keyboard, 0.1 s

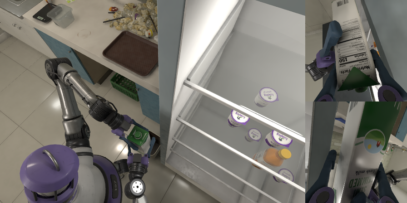R -89 811 214, 7 21 98, -100 0 7, 100. L -88 761 205, 67 65 -37, 48 0 87, 72. Camera 1010, -4 89 45, 100 4 0

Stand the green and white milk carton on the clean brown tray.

R> s1 L> x10
